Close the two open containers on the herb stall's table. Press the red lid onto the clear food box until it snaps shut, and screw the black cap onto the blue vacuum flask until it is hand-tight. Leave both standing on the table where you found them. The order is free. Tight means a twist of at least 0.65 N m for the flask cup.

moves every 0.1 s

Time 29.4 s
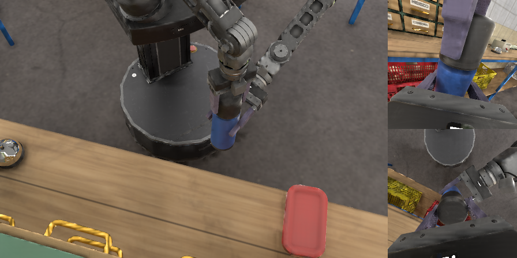C562 R517736396499600500594501535072e459634449 L512758391438530427424500565073e599710506

R499501501500554500500 L501498500500494499500
R499501501499554500500 L500497500500493500500
R499501502499554501500 L500498500500493500500
R499502502500555500500 L501498500500494499500
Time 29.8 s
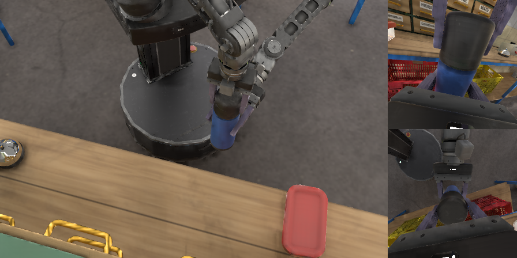C562 R517736396499600500589501455072e463634452 L513757390446530422418499557073e599713508

R499502502499554500500 L501498500500494499500
R498501502499550500500 L500498500500494500500
R499501502500545500500 L501497500500495500500
R499501501500541500500 L501498501500497499500
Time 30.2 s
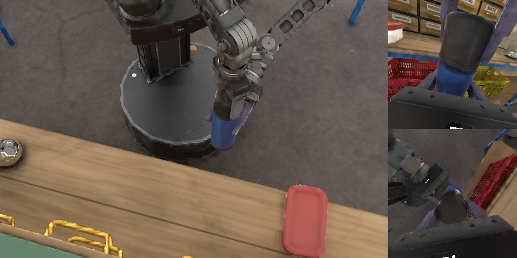C562 R517736396499600500537500407072e466633455 L513757390452531418413500550073e599715508

R499502501500538500500
R499502502500533500500e512502508 L499498501
R499501502499529501500
R500501501499526501500
